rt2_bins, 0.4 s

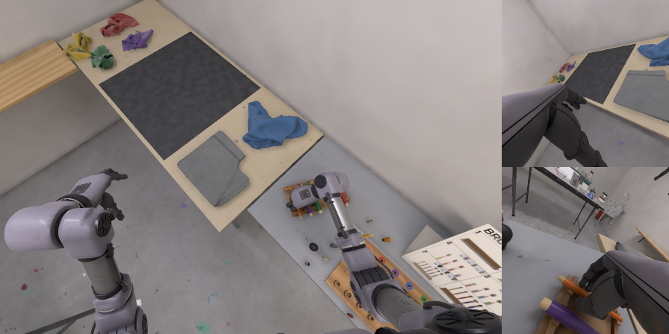R 340 -250 808, -2 0 -100, -2 100 0, 19, tips 15 30 125, 22 64 125, 5 64 125, -11 40 66, -27 37 60. L 440 311 1122, 0 0 -100, -100 0 0, 96, tips 15 12 123, 26 -105 124, 5 -106 125, -16 -106 122, -40 -102 103. Base. Head -14 68. Camera 216 -13 1685, 37 -9 -93, -23 -97 0

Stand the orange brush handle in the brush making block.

0 128 128 128 128 128 128 255 128 134 127 127 124 128 128 124 128 128 128 128 128 128 128 128 128 128 128 128 128 0 128 128 128 128 128 128 128 128 128 128 128 128 128 128 128 128 128 128 128 128
